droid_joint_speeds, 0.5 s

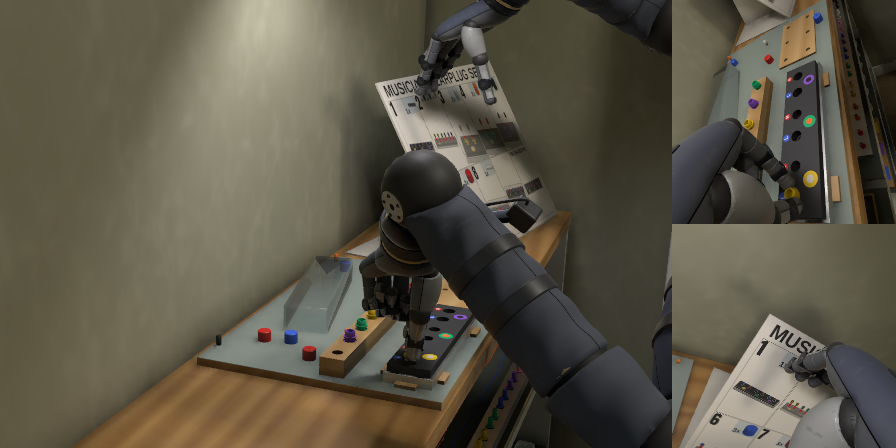R joints 106 9 -75 86 -112 99 -107, 550 46 259, 0 0 -100, 100 0 0, 96, tips 15 -12 123, 21 106 124, 4 106 125, -13 107 122, -28 104 102. L joints -23 48 52 124 90 -98 -35, 319 421 47, 0 0 -100, -72 69 0, 0, tips 15 -36 125, 16 -59 125, 7 -44 65, -10 -42 57, -22 -41 52. Torso joints 580. Camera -274 1198 446, 65 -71 -27, -74 -68 3

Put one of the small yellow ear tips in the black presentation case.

[0.00, 0.00, 0.00, 0.00, 0.00, 0.00, 0.00, 0.00, 0.000, 0.000, 0.000, 0.000, 0.000, 0.000, 0.000, 0.000, 0.000, 0.000, 0.000, 0.000, 0.000, 0.000, 0.000, 0.00, 0.00, 0.00, 0.00, 0.00, 0.00, 0.00, 0.89, 0.000, 0.015, 0.000, -0.002, -0.013, 0.000, 0.000, 0.001, 0.008, 0.001, 0.004, 0.007, -0.001, 0.001, 0.007, 0.000]
